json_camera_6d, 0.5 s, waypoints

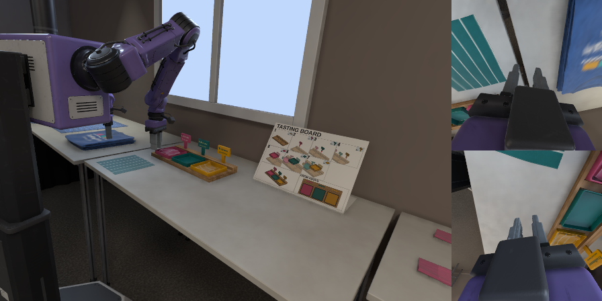R -316 -20 1135, -7 96 29, 32 -25 91, 24. L -637 -84 1366, -10 90 42, -43 -41 80, 32. Base. Camera 473, 8 -95 -29
{"right": {"position": [-0.316, -0.020, 1.135], "rotation": [-0.944, -0.160, 0.290, 0.323, -0.249, 0.913], "gripper": 0.024}, "left": {"position": [-0.637, -0.084, 1.366], "rotation": [-0.897, 0.103, -0.429, -0.431, -0.414, 0.802], "gripper": 0.032}, "base": [0.000, 0.000, 0.000]}

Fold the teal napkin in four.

{"right": {"position": [-0.349, -0.018, 1.150], "rotation": [-0.908, -0.183, 0.378, 0.413, -0.230, 0.881], "gripper": 0.027}, "left": {"position": [-0.624, -0.077, 1.352], "rotation": [-0.660, 0.204, -0.724, -0.746, -0.299, 0.596], "gripper": 0.037}, "base": [0.000, 0.000, 0.000]}
